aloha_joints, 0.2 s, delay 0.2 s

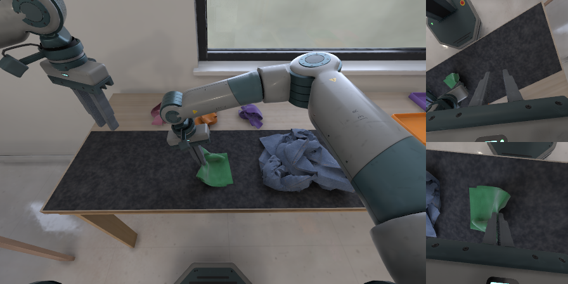R joints 91 2 -105 96 -90 89 -87, 515 43 78, 0 -24 -97, -2 97 -24, 4. L joints 105 56 -86 121 106 -100 47, 491 291 297, 0 0 -100, 34 94 0, 30. Torso joints 706. Base. Head 0 49. Camera 134 2 628, 66 0 -75, 0 -100 0
[1.839, 0.983, -1.507, 2.114, 1.846, -1.740, 0.814, 0.23, 1.581, 0.036, -1.829, 1.673, -1.573, 1.553, -1.521, 0.03, 0.706, 0.000, 0.000, 0.000, 0.000, 0.851]

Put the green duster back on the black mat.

[1.839, 0.983, -1.507, 2.114, 1.846, -1.740, 0.814, 0.23, 1.530, -0.174, -1.910, 1.427, -1.560, 1.652, -1.548, 0.04, 0.706, 0.000, 0.000, 0.000, -0.001, 0.851]
